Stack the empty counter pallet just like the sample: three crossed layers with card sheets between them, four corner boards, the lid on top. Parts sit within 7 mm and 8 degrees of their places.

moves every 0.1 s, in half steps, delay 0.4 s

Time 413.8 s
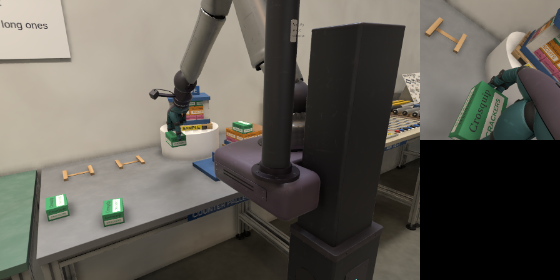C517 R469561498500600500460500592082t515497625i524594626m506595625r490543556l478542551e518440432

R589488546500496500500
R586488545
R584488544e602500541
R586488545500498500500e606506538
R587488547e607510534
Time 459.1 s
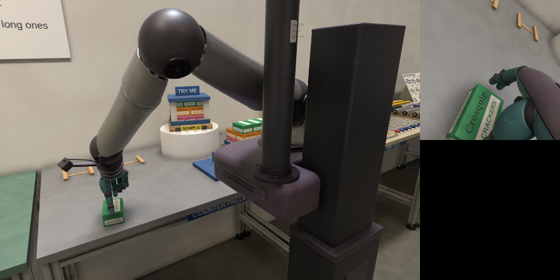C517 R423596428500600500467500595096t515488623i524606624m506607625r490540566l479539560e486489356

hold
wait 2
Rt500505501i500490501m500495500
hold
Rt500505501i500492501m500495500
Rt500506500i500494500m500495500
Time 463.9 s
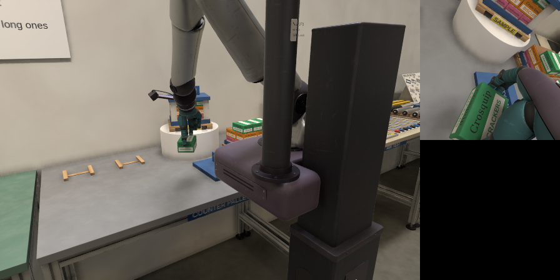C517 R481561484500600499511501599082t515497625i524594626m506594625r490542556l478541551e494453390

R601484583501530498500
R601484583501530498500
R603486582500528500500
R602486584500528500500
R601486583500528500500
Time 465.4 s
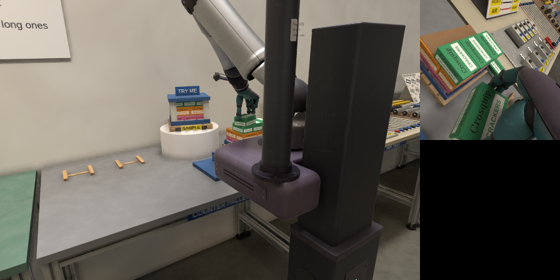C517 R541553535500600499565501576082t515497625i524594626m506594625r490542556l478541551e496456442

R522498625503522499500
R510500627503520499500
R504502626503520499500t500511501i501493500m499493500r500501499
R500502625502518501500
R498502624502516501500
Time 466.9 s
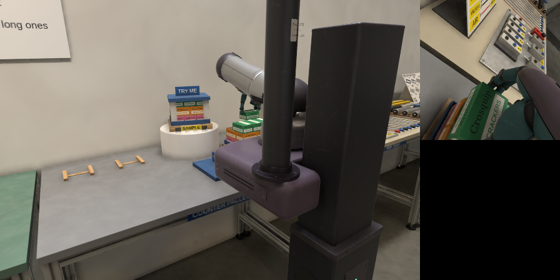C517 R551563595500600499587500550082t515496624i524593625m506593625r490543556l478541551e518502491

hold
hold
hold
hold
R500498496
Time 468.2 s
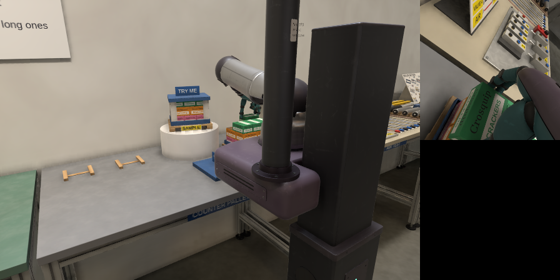C517 R551566595500600500587500550082t515496624i524593625m506593625r490543556l478541551e517503491

R502508494
R503508493499498497500
R503508493
R504508491
R504508491
R501508492
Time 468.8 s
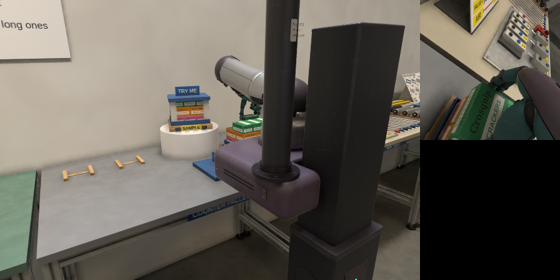C517 R551567594500600499586500551082t515497624i524593625m506593625r490543556l478541551e517503491

hold
hold
hold
hold
Rt500506501i500496500m500497500
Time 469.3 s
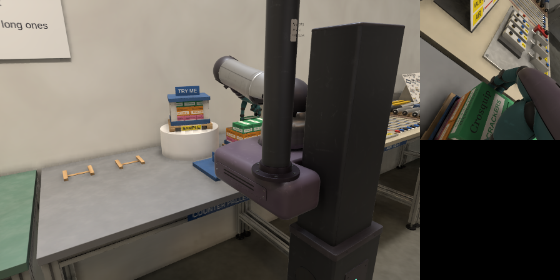C517 R552569593501600499586500551082t515497624i524593625m506593625r490543556l478541551e515504490

Rt499500500i500499500m500499500
Rt500498500i500502500m500502500
Rt500496500i500505500m500505500
Rt501492499i500512499m500512500r500499502l500499502
Rt500493499m500511500r500498506l501497503
Rt500497499r500499504l501498505
Rr500497504l500499503
Rr500498503l500500502
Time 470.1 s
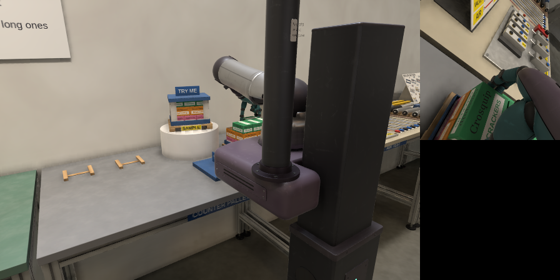C517 R552570593501600499586500551095t515490624i524601625m506600626r490543556l478541551e515504490

Rr500499503l500500502
hold
Rr500500502l501500502
Rr500500502
Rl500500502
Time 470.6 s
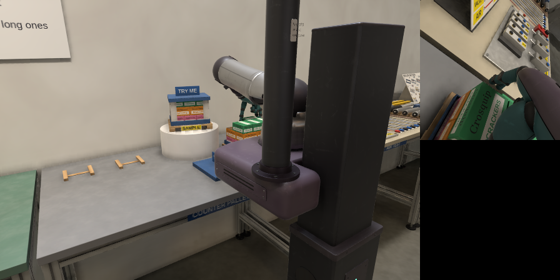C517 R552570593501600499586500551096t515488623i524606624m506607626r490539564l478539557e515504490

Rr500501501
R501492496
R501486496
R501476496
R501468498
R503454499
R506442496
R519436484500496500500e493462486
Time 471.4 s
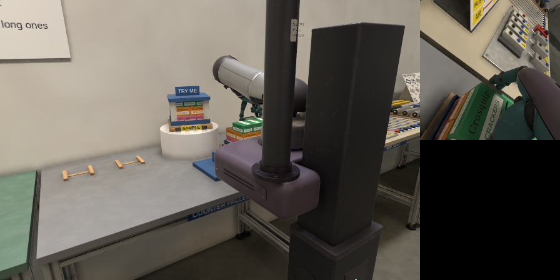C517 R552567593501600499586500551096t515488623i524606624m506607626r490540566l478539560e515503490

R535436471500492500500
R543450463500480500500
R543466463500470500500
R539480468500460500500
R535490471500458500500
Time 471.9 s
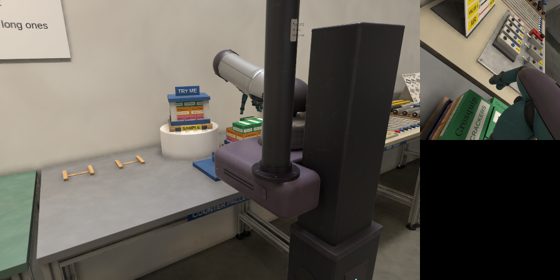C517 R554558592501600499585500553096t515488623i524606624m506607626r490540566l478539560e514496488

R532492474502456501500
R529494475502456501500
R527496476502456501500
R526498478500456500500
R523498479500456500500
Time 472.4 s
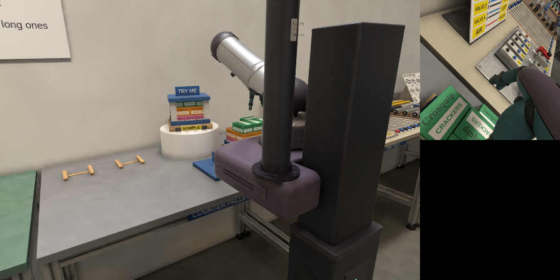C517 R562553585501600499569500572096t515488623i524606624m506607626r490540566l478539560e515482482

R523498479499456502500
R524496477499456502500
R524496477499456502500
R524494477502456501500
R523494479502456501500
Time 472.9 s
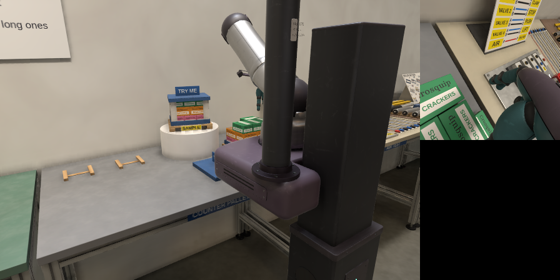C517 R567553581501600499544500590096t515488623i524606624m506607626r490540566l478539560e526469479

R524494477502454501500
R526494478500454500500
R529496477499456502500
R529496475501456503500
R529496475501460503500
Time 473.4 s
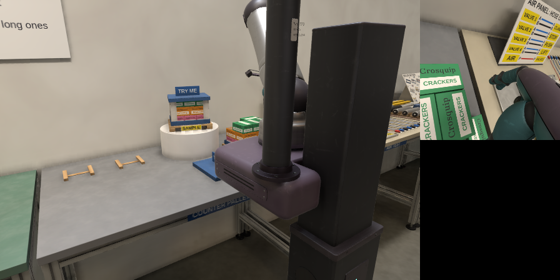C517 R571553577501600500515500599096t515488623i524606624m506607626r490540566l478539560e544461475

R529494475502464501500
R524496477502472501500
R520496482500480500500
R513498488500488500500
hold
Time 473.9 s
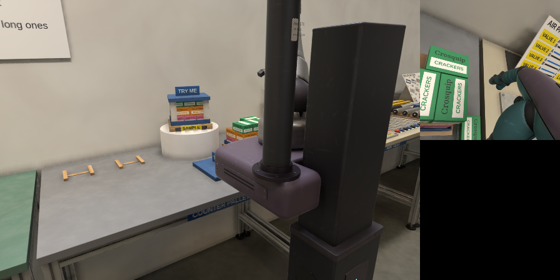C517 R577552573500600500485500599096t515488623i524606624m506607626r490540566l478539560e561459471

hold
hold
hold
hold
R498498495
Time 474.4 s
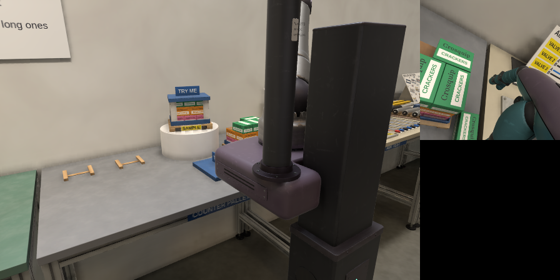C517 R580552571500600500476500597096t515488623i524606624m506607626r490540566l478539560e566459470

R494498493 B500498500
R490498492 B500496500
R488498491 B500495500
R488498491e488496497 B500494500
R485498490 B500493500
R482498486 B500491500
R480498486 B500490500
R479498483 B500489500
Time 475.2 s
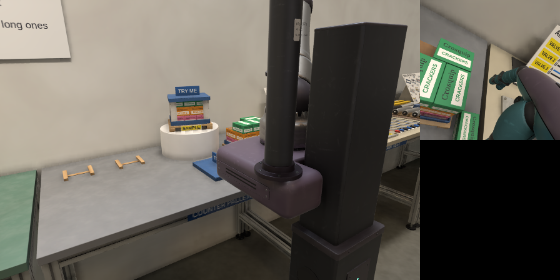C517 R580552571500600500476500597096t515488623i524606624m506607626r490540566l478539560e567458471

R475500482 B500489500
R471498480 B500488500
R469498479 B500487500
R468498479 B500486500
R468498479 B500485500
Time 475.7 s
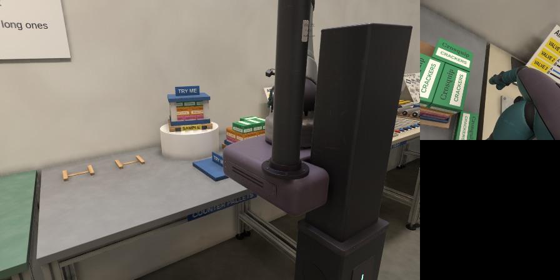C517 R580552571500600500476500597096t515488623i524606624m506607626r490540566l478539560e569456471

R466498478 B499484500
R464498477 B499484500
R463498474 B500483500
R462498476 B500483500
R463500474 B500483500
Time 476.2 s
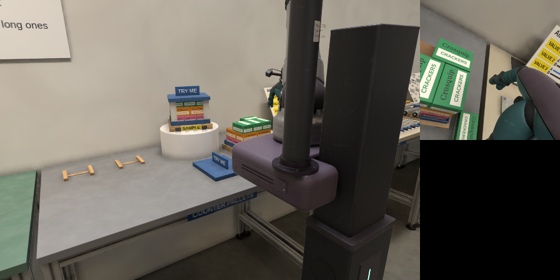C517 R580552571500600500476500597096t515488623i524606624m506607626r490540566l478539560e573453472

R463498474 B500483500
R461496474 B500482500
R459498473 B500482500
R461498474 B500482500
R461500474 B500483500
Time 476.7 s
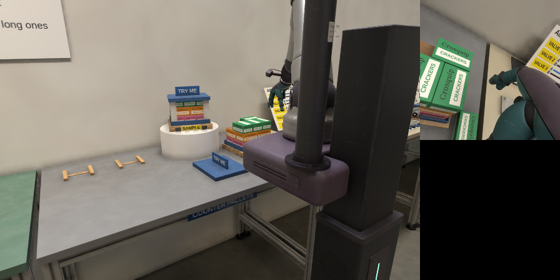C517 R580552571500600500476500597096t515488623i524606624m506607626r490540566l478539560e577450474

R461500474 B500483500
R463498474 B500483500
R463498474 B500484500
R467498476 B500484500
R466498478 B500485500
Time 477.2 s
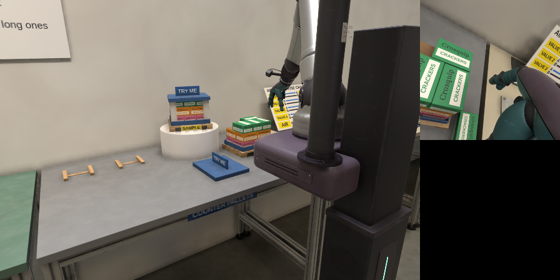C517 R580552571500600500476500597096t515488623i524606624m506607626r490540566l478539560e581447475

R468498479 B499485501
R468500479 B499486500
R469498479 B500487500
R473498481 B500488500
R472500483 B500489500
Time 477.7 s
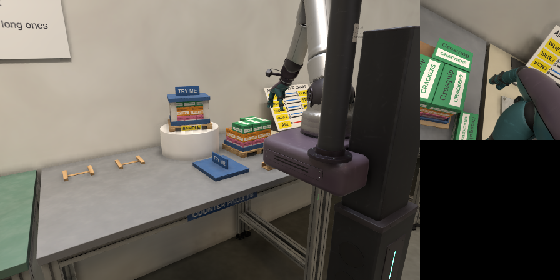C517 R580552571500600500476500597096t515488623i524606624m506607626r490540566l478539560e585445476

R477500482 B500490500
R480498486 B500491500
R482498486 B500492500
R485498488 B500493500
R487498489 B500495500
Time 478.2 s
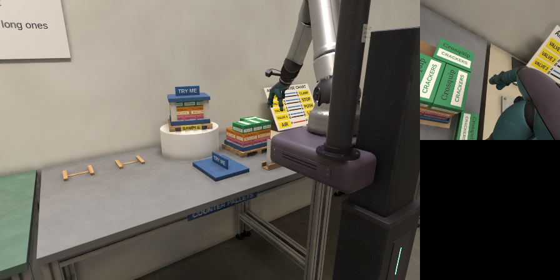C517 R580552571500600500476500597096t515488623i524606624m506607626r490540566l478539560e588444477

R488498491 B500496500
B500497500
R495498496
hold
hold
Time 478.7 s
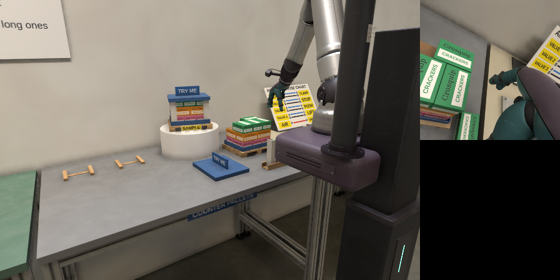C517 R579552570500600500476500597096t515488623i524606624m506607626r490540566l478539560e589443477

hold
hold
R506500500500492500500t500504501i500498501m500497500
R512502503500484500500t500517502i500488501m500488500
R517504507500472500500
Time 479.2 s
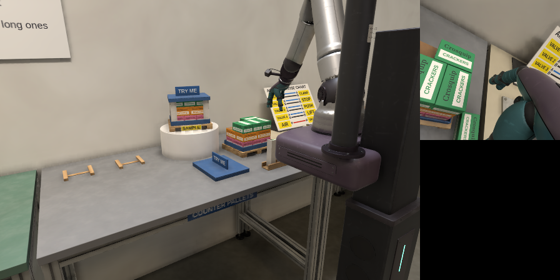C517 R579552570500600500476500597096t515488623i524606624m506607626r490540566l478539560e589443477

R519506507500464500500t500506501i500488500m500489500
R520504510500458500500t500503500i500496500m500495500
R519506507501456503500i500496500m500495500
R519504507501456503500i500499500m500500499
R519504507501456503500t500507500i500496500m500497500r500500498l501501498
R517504507500456500500t500501500i500499500m500499500r500500501l501500500
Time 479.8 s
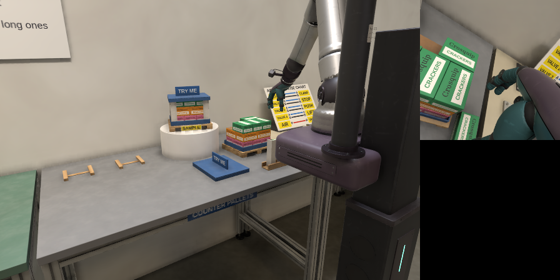C517 R581553572501600500462500592076t515501625i524591625m506593626r490540566l478539560e598445480

R515504506500454500500t500504500i500497500m500496500r500500499l500500499
R513506505500454500500t500497500i500501500m501500500r500500501l500500501
R516504504500456500500m500501500
R514506503500456500500i500502500l500500501
R514504503500456500500
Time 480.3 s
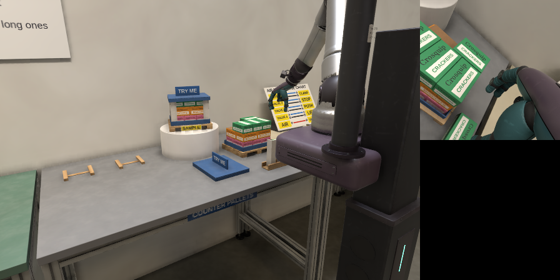C517 R585554573500600500435500576067t515507625i524588625m506589625r490540566l479539559e608449485

R511504504499456502500
R513504505499456502500
R516504504500456500500
R514504503500456500500
R514504503500454500500
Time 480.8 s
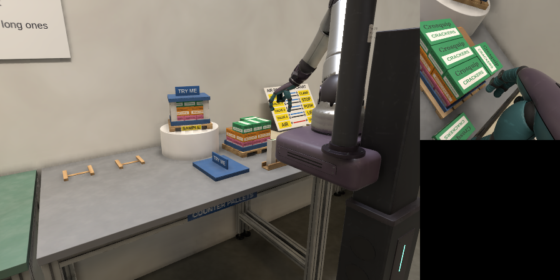C517 R587555575500600500415500552070t515504625i524589625m506590625r490540566l479539560e615455490

R513504505500456500500
R513504505500456500500
R514504503500456500500
R514504503500456500500
R512504503500456500500
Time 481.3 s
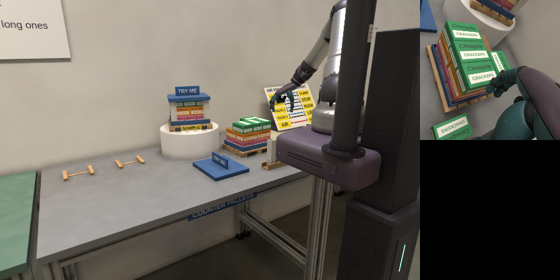C517 R590556576500600500403500523070t515504625i524589625m506590625r490540566l479539560e618463497

R513504505500456500500
R513506505500454500500
R515508506500454500500
R515510506500456500500
R515512506498456499500
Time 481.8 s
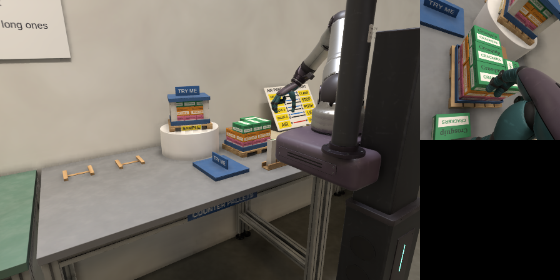C517 R593557577500600500400500492070t515504625i524589625m506590625r490540566l479539560e619471503

R514518508498458499500
R512536509500464500500
R505558509500472500500
R494582504
R481594499
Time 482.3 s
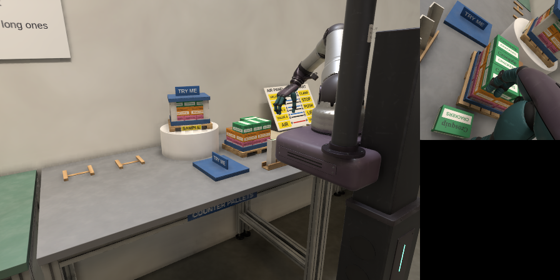C517 R596560579500600500409500459070t515504625i524589625m506590625r490540566l479539560e618482510

R476596495
R478586491
R484570491
R488554491
R492538493
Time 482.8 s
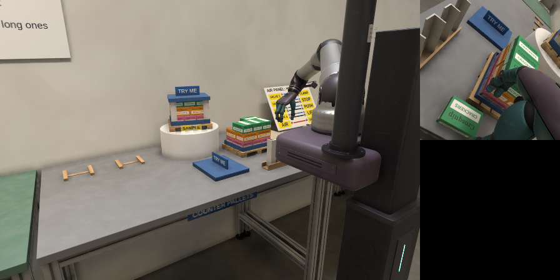C517 R595575580500600499414499448070t515504625i524589625m506590625r490540566l479539560e616494516

R496526494
R498514495
hold
hold
hold
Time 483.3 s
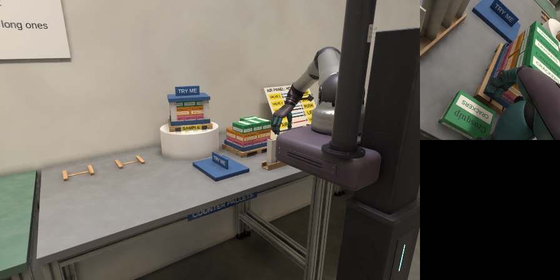C517 R593586579500600499414500448070t515504625i524589625m506590625r490540566l479539560e615498517

hold
R499502497
R497506497
R497514497
R495522496
R495528496
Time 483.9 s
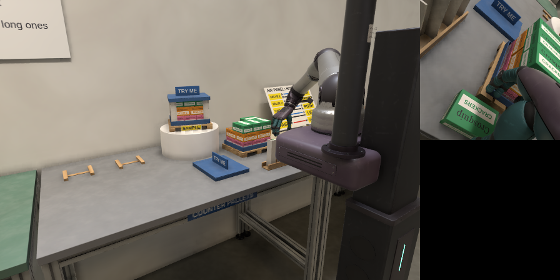C517 R592588579500600500414500448070t515504625i524589625m506590625r490540566l479539560e615499517

R495530496
R495528496
R497526497
R497522497
R499518497
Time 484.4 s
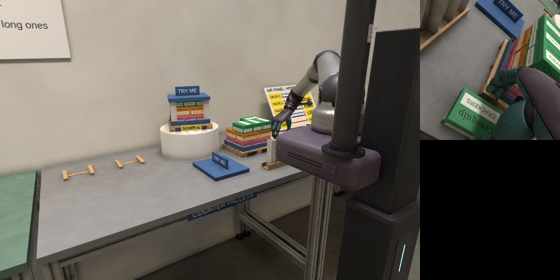C517 R592593579500600499414500448070t515504625i524589625m506590625r490540566l479539560e615501518

R499510497
hold
hold
hold
hold
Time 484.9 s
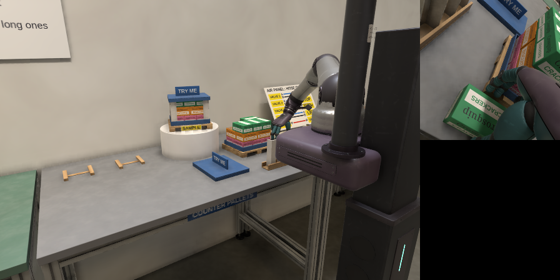C517 R591596579500600500414499448070t515504625i524589625m506589625r490540566l479539560e615504519

hold
Rt500503500i500495500m500495500
hold
Ri500495500m500495500
Rt500503500i500495500m500495500
Ri500495500m500495500
Rt500503500i500495500m500495500
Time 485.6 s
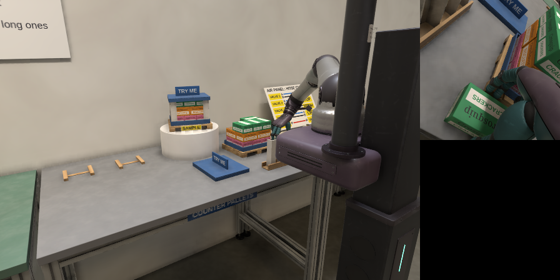C517 R591597579499600499414499448066t515506625i524586625m506585625r490540566l479539560e615505519

Rt500503500i500495500m500499500
Rt500498500i500495500m500501500
Rt500502500i500499500m500498500
Rt500507499i500498499m500496499r500500498l500500498
Rt500513499i499497499m500494498r500500497l501500497
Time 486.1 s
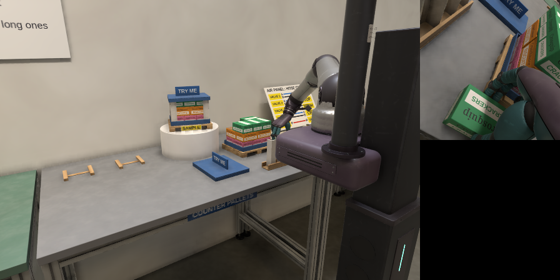C517 R591597579500600500414500448056t515508625i524579626m506579625r490540566l479539560e615505519

Ri499495499r500500497
Rt501512500i499493500m500493499r500500497l501501497
R499498497t501512499r500500497
Rm500493499r500500497l500500498
Ri500494499r500500497l500500498
hold
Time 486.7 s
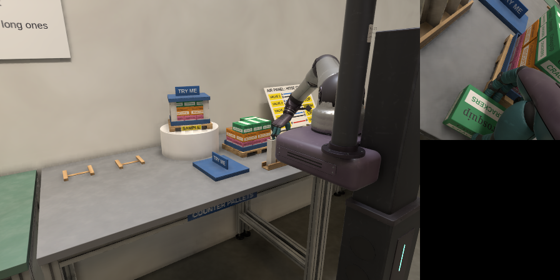C517 R591597579500600500414500448054t515509624i523578625m506578625r490540563l479539557e615505519

Rr500501497l500501498
hold
R501492498
R503484499r500501499l500501499
R504472500
R506458500
R507436503r500501499
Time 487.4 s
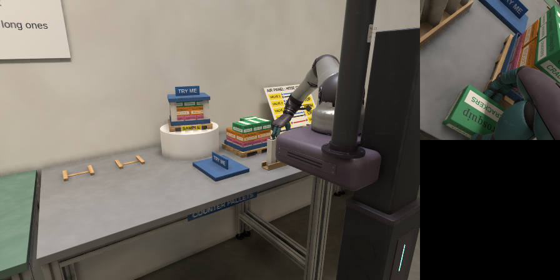C517 R591597579500600500414500448053t515509624i524577625m506577625r490541557l479541552e615505519

R507416503
R506396502
R504382501
R502374501
R499372502
